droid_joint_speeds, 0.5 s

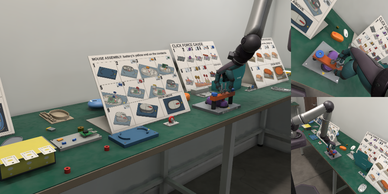R joints 23 64 21 121 17 -40 -37, 457 -9 894, -5 -7 -100, 100 0 -5, 30, tips 15 24 125, 24 69 125, 6 70 126, -10 40 62, -22 40 56. Torso joints 871. Base. Camera -227 1056 1187, 73 -63 -27, -65 -76 1

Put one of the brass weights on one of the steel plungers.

[-0.07, -0.36, 0.02, 0.03, 0.28, 0.29, -0.11, 0.69, 0.000, 0.000, 0.000, 0.000, 0.000, 0.002, 0.000, 0.000, 0.000, 0.000, 0.001, 0.007, -0.001, 0.000, 0.005, -0.001, 0.000, 0.000, 0.000]
